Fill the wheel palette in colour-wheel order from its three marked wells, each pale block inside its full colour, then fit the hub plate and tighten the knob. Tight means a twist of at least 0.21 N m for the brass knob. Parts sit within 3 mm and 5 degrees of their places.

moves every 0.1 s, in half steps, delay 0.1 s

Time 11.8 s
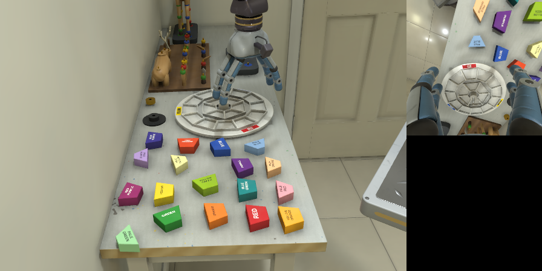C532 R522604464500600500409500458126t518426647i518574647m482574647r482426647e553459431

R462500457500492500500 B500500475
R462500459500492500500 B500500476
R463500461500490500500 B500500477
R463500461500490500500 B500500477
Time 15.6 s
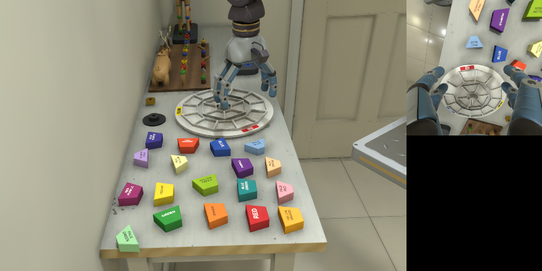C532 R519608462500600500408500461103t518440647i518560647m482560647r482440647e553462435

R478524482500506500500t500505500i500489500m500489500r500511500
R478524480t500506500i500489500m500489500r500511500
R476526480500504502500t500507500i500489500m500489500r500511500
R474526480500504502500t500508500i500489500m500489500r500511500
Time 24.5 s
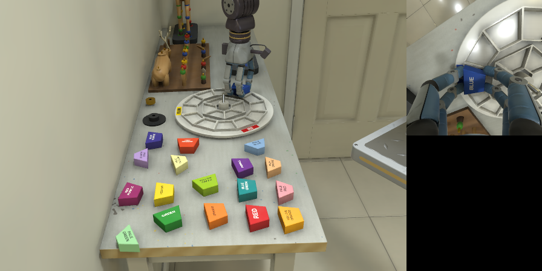C532 R521630518499600500456500410032t518477646i518524646m482524646r482475647e557494469

hold
hold
hold
Rt500506499i500492498m500492498r500509498
Rt500501500i500499500m500499500r500501500
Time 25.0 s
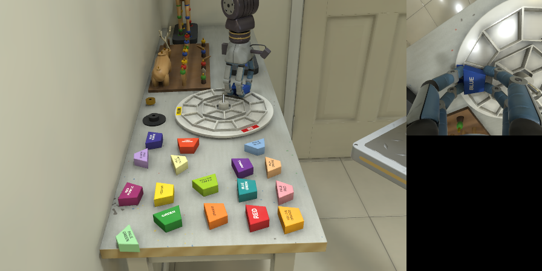C532 R521630518500600501456500410032t518477646i518524646m482523646r482475647e556494469

Rt500499500i500501500m500501500r500499500
hold
Rt500500499i500502500m500502500r500500499
Rt500500499
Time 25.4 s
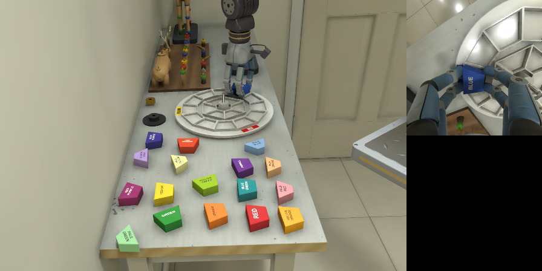C532 R521630518500600501456500410035t518474647i518525645m482524645r482472647e556494469

Rt500496500i500506501m500507501r500496500
Rt500493500i500510501m500507501r500495500
Ri500511502
Rt500497500i500512502r500498500
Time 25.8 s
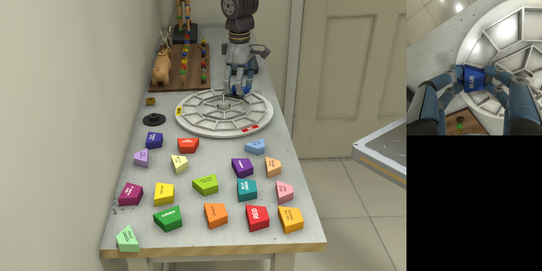C532 R521630518500600501456500410043t518469646i518528645m482530646r482469647e556494469

Ri500510502
R500500500i500501500
Ri500499500r500501500
hold
Ri500498500
R500496500i500498500
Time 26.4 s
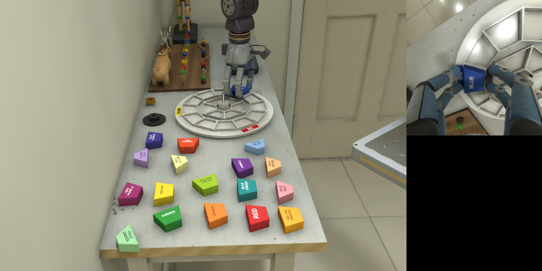C532 R521630518500600501456501410051t518467646i518534647m482532647r482468647e556494469

R500490500i500498500
R500478500
R500464500
R498452496
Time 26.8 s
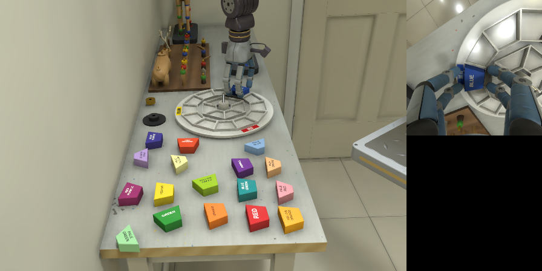C532 R521627518500600501456501410049t518467646i518533647m482532647r482468647e557491468

R493450487498498500500
R481458469500494500500
R470472448500490500500
R462486429500488500500
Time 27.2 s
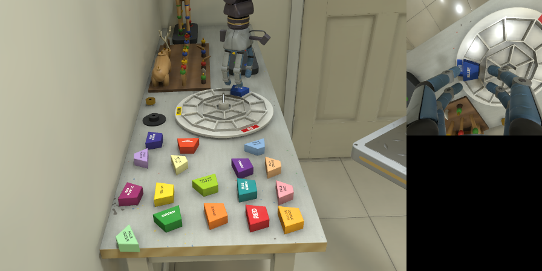C532 R518618514500600501458501409049t518467646i518532647m482532647r482468647e556484462

R457496417498486500500
R453500412500484500500
R451502412500482500500
R448500410500482500500
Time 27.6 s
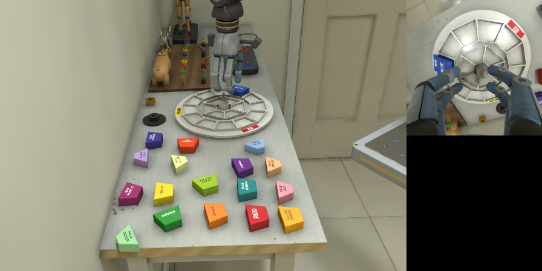C532 R509617496500600501468501405049t518467646i518532647m482532647r482468647e550480453

R448502408498484500500
R446502408498484500500
R447500412500484500500
R447500412500484500500
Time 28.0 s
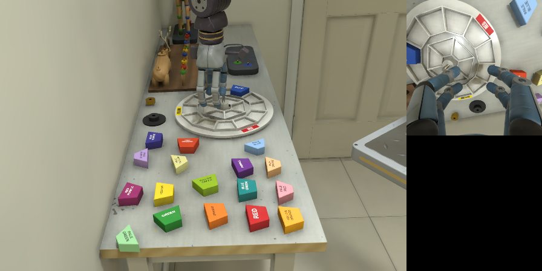C532 R498617478500600500480500402049t518467646i518532647m482532647r482468647e542478442

R448500410498484500500
R451504416498484500500
R458508427500486500500
R467518444500490500500
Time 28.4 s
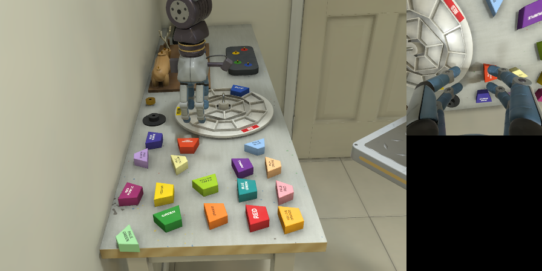C532 R488617460500600500491500400049t518467646i518532647m482532647r482468647e536478432

R479530462500492500500
R488542479
R495548492
R498546500
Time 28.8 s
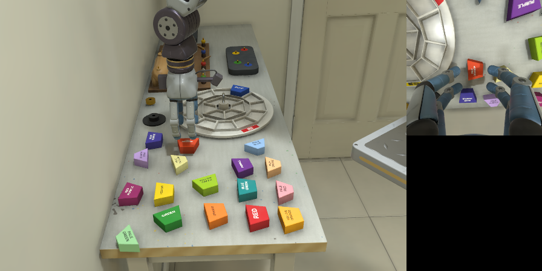C532 R484624453501600501496501400049t518467646i518532647m482532647r482468647e531484430

R498542500
R500532500
R502520500
R502512500
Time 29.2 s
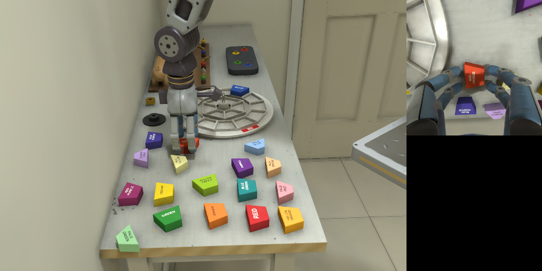C532 R484632453500600501496501400049t518467646i518532647m482532647r482468647e528489431

hold
hold
hold
Rt500503500i500496500m500496500r500504500
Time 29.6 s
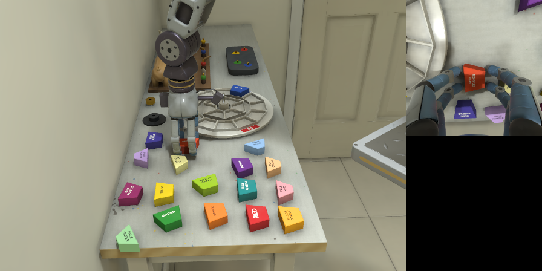C532 R484633452500600501496501400049t518467646i518532647m482532647r482468647e528489431

Rt500506500i500493500m500495500r500505500
Rt500509500i500495500m500495500r500505500
Rt500504500i500495500m500495500r500505500
Rt500504500i500495500m500495500r500505500
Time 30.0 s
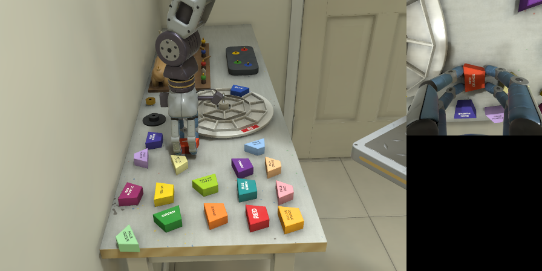C532 R484633452500600501496501400036t518475646i518527647m482527647r482474647e528489431

Rt500501500i500497499m500497499r500503499
Rt500506498i500491497m500492497r500509497
Rt500511497i500485495m500486495r500515495
Rt500512496i500484495m500484495r500516495
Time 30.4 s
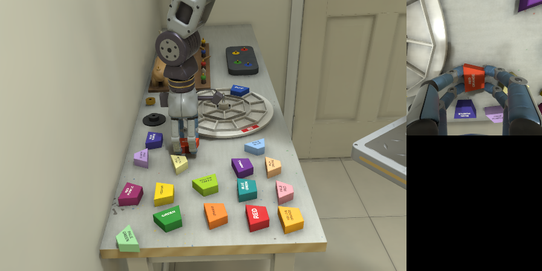C532 R484633452500600501496501400033t518476646i518525646m482525646r482476646e528489431

Rm500485496
hold
hold
R500492500
R500480500
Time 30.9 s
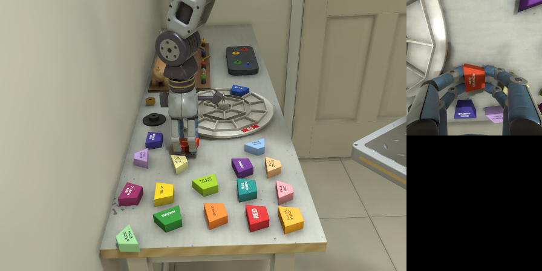C532 R484633452500600501496501400033t518476646i518525646m482524646r482477646e528489431

R500464500
R500452500498502500500
R502454500498508500500
R504466502500516500500
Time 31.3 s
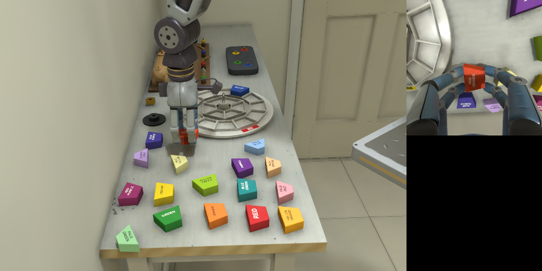C532 R484624452500600500494500400033t518476646i518525646m482524646r482477646e531483430

R506482505500526500500
R509492509500534500500
R511498509500538500500
R511498509500538500500
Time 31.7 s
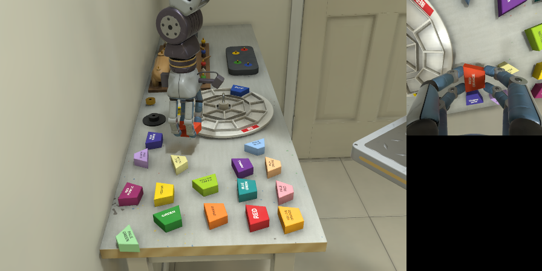C532 R486622454500600500472500404033t518476646i518525646m482524646r482477646e533481430

R511500509500538500500
R511500509500540500500
R511500509500540500500
R511500509500540500500
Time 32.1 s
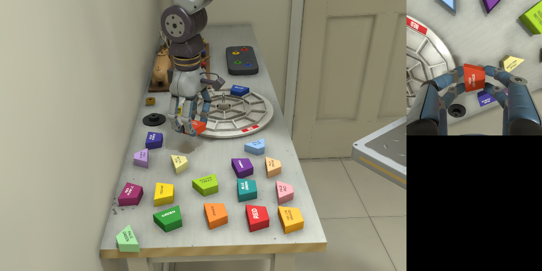C532 R488622456500600500446500416033t518476646i518525646m482524646r482477646e534480432

R511500509500540500500
R511500509500540500500
R511500511500538500500
R511500511500538500500
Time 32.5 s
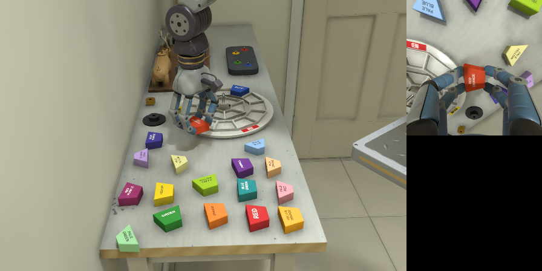C532 R490622458500600500424500435033t518476646i518525646m482524646r482477646e535480433

R513498509500540500500
R513498507500540500500
R511500507500540500500
R511500509500540500500
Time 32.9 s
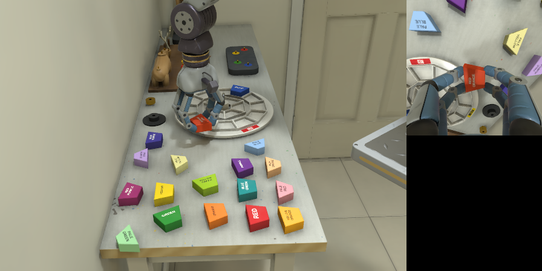C532 R493622460500600500409500459033t518476646i518525646m482524646r482477646e537479435

R511500509500540500500
R511500509500538500500
R511500509498538500500
R511498509498540500500
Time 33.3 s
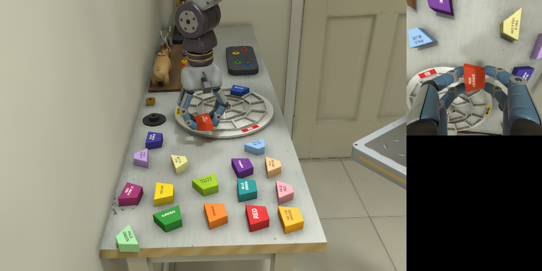C532 R495622461500600500401500486033t518476646i518525646m482524646r482477646e538479436

R511498511500540500500
R511500511500540500500
R511500509500540500500
R511500507500540500500
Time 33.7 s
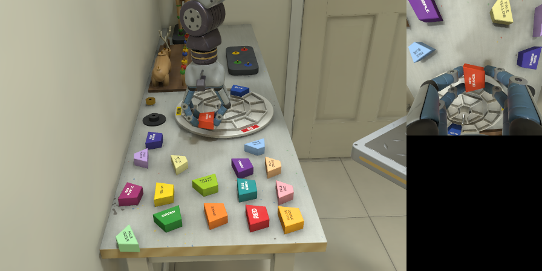C532 R497622464500600499401500516033t518476646i518525646m482524646r482477646e539478438

R511500507500538500500
R511500509500538500500
R511500509500540500500
R513500509500540500500
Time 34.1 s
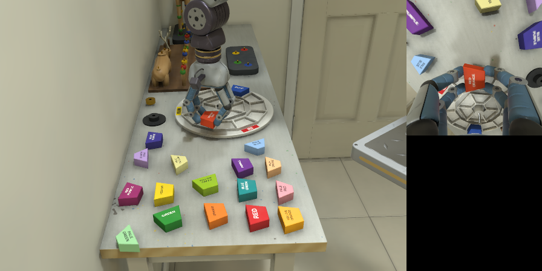C532 R499622465499600500410500543033t518476646i518525646m482524646r482477646e540478439

R513500509500540500500
R511500509500540500500
R509500509500538500500
R511500509500538500500
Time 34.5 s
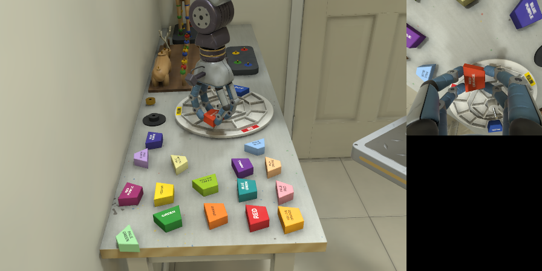C532 R502622467499600500426500567033t518476646i518525646m482524646r482477646e542477440

R511500509500540500500
R511500509500540500500
R511500509500540500500
R513498509500540500500
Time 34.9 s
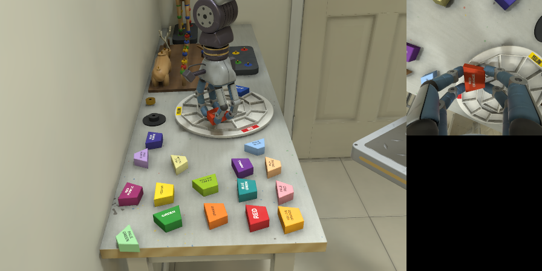C532 R504622469499600500448500585033t518476646i518525646m482524646r482477646e543477442

R513500509500540500500
R511500509500538500500
R511500509500538500500
R511500509500538500500
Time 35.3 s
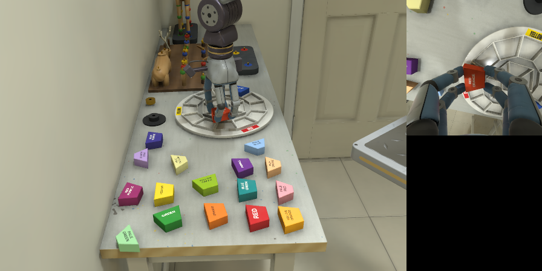C532 R506622471499600500474500597033t518476646i518525646m482524646r482477646e544477443

R509500509500536500500
R507502507500532500500
R504508504500522500500
R504518502502514500500r500513496
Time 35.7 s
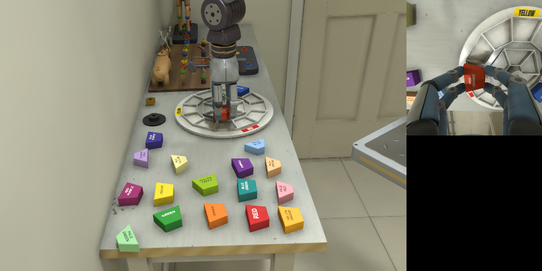C532 R508622473499600500496500600033t518476646i518525646m482524646r482477646e545477444

R502522502
R500520500500502500500
R498514500
hold
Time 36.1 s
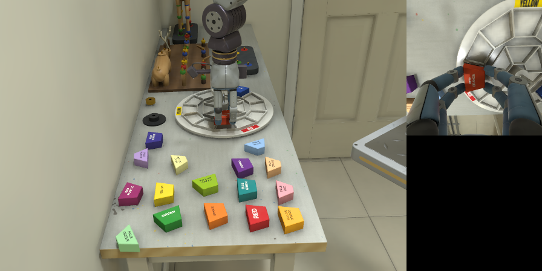C532 R508627473499600501499499600033t518476646i518525646m482524646r482477646e543480445

hold
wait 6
R502502500
R504504500
R504510500500502500500
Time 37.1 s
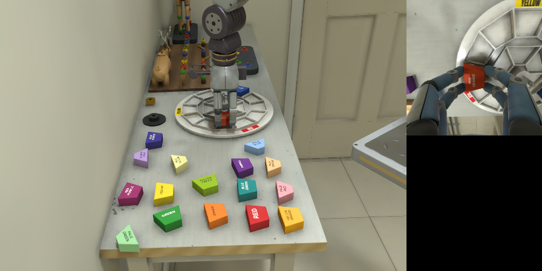C532 R508627473499600501499499600033t518476646i518525646m482524646r482477646e543480446

R502514500
R502512500
R502508500
hold
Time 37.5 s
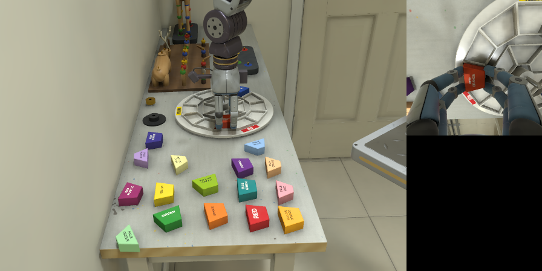C532 R509629473499600501500499600033t518476646i518525646m482524646r482477646e542482446

hold
hold
Rt500506498i500492498m500493498r500507498
R500502498498500500500t500499500i500499500m500499500r500501500
Ri500501500m500501500r500499500
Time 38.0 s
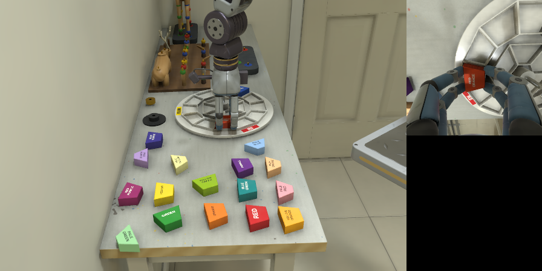C532 R509630473499600500500500600034t518475646i518526646m482525646r482476646e542482447

R500502500
Rt500499500i500501500m500501500r500499500
Ri500501500m500502500
Rt500495500i500505500m500506501r500495500
